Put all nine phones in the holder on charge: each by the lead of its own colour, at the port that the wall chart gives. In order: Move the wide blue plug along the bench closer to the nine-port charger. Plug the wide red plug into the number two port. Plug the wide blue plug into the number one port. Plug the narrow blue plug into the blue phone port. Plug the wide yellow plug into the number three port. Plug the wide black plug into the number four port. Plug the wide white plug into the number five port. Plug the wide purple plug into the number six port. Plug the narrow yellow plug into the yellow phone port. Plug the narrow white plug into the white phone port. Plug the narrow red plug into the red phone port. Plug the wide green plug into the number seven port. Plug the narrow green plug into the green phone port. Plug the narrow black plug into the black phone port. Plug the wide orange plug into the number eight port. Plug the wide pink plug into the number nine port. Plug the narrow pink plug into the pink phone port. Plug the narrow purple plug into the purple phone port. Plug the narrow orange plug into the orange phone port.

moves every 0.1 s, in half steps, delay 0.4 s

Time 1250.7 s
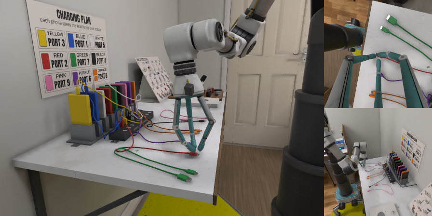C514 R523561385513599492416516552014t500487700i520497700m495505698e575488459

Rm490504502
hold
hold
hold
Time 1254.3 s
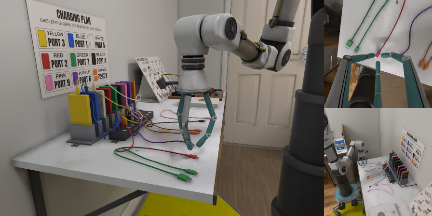C514 R521558383501600500548500588021t500483700i515509699m486508699e595501435

hold
Rt500496501i504502501m496503501
Rt500477505i520511505m479512505
Rt500457505i540523505m459523505
Rt500446501i547527501m453527501
Rt500449495i545526495m455526495
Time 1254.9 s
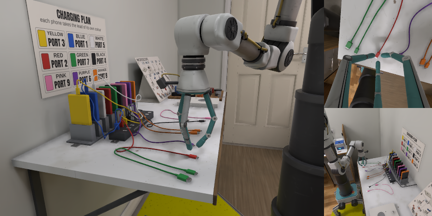C514 R521558383501600500548500588024t500481700i516509700m485509700e596501434

Ri529516494m472517494
Rt500485496i514508496m486508496
Rt500496499
hold
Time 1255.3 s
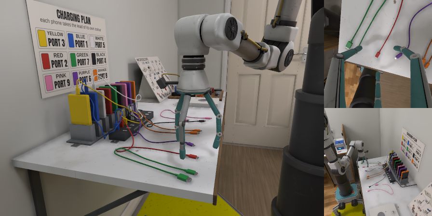C514 R521558383501600500548500588148t500418703i570540703m431540703e596501434

Rt500506500i495497500m505497500
Rt500512500i490494500m510494500
Rt500511500i490494500m511494500
Rt500511500i490494500m510494500
Rt500511500i490494500m510494500
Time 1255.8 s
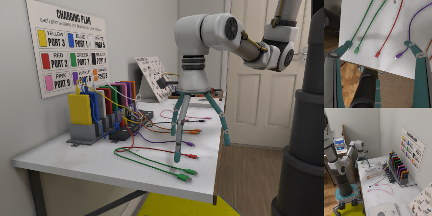C514 R521558383501600500548500588175t500404700i583548699m417548699e596501434

Rt500511500i490494500m510494500
Rt500511500i490494500m510494500
Rt500511500i490494500m511494500
Rt500511500i490494500m511494500
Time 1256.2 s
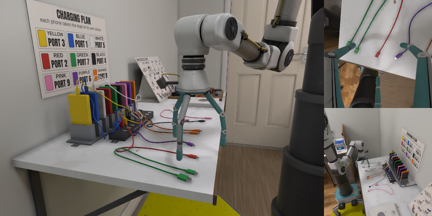C514 R521558383501600500548500588141t500423700i567538700m434538700e596501434

Rt500511500i490494500m511494500
Rt500511500i489494500m511494500
Rt500511500i489494500m510494500
Rt500512500i489494499m510494495
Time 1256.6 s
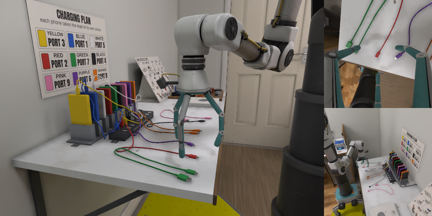C514 R521558383501600500548500588110t500438700i554530700m448530699e596501434

Rt500512491i489494487m510494484
Rt500512480i490494477m510494475
Rt500512470i491495472m510494475
Rt500511479i492495482m509495485
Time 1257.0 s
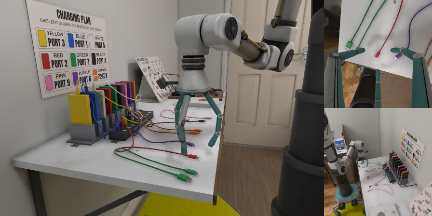C514 R521558383501600500548500588078t500453700i539523699m462522698e596501434

Rt500511490i491495492m508495494
Rt500510498i492496498m505497499
Rt500506500m504498500
Rt500501500i499499500m501500500
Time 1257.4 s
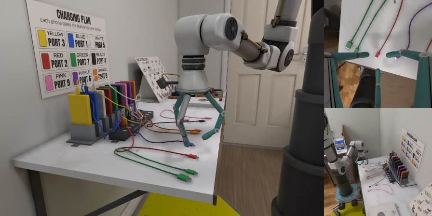C514 R521558383501600500548500588046t500469672i526515671m475514670e596501434

Rt500503498i496498498m505497498
Rt500502500i498499500m502499500
Rt500502499i498499499m502499499
Rt500504499i496498499m503498499
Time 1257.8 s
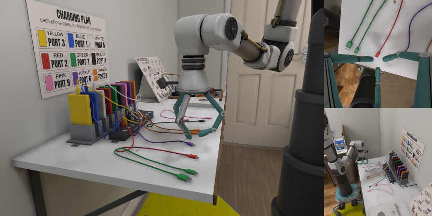C514 R521558383501600500548500588027t500480668i517510667m482510667e596501434

Rt500500501i501500501m500500501
Rt500499501
Rm498501501
Rt500499500
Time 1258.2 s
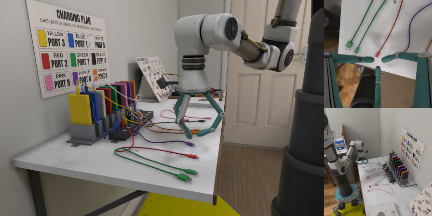C514 R521558383501600500548500588022t500482667i515509666m485509666e596501434

hold
hold
hold
R503524502e508504483
R503546502e520508470
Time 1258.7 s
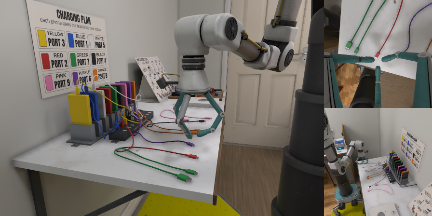C514 R521558383501600500548500588023t500482667i516509668m485509667e596501434

R506564502e528510459
R506566502e528508456
R506558502e523506462
R504544501e517504468
R503530502e510502473
R503522502e508502476
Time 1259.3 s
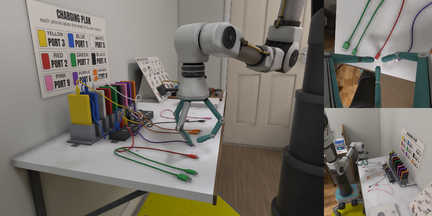C514 R521567384501600499548500588023t500482667i516509668m485509667e600502429

Re503502482
hold
hold
hold
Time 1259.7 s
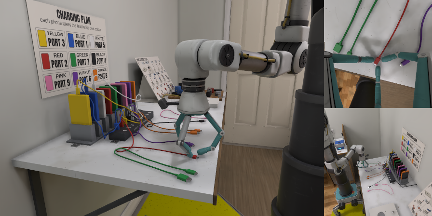C514 R521573384501600499548500588023t500482667i516509668m485509667e604503424

R503504500
R503506500
hold
hold
hold
